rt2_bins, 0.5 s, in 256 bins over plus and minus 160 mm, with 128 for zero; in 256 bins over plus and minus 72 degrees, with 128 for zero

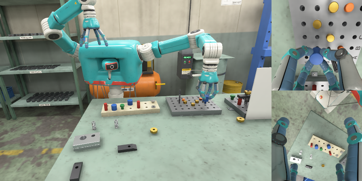R 352 39 322, 0 0 -100, 0 100 0, 126, tips 0 -73 123, 72 0 123, 0 72 123, -72 0 123. L 386 611 74, 0 0 -100, -53 -85 0, 21, tips 0 18 123, 18 0 123, 0 -17 123, -16 0 122. Base. Camera 1156 452 395, -91 -22 -36, -22 97 -4

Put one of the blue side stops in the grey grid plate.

0 128 128 128 128 128 128 0 128 128 128 128 128 128 128 128 128 128 128 128 127 129 122 128 128 128 242 128 128 128 127 128 128 128 128 128 127 128 128 128 128 128
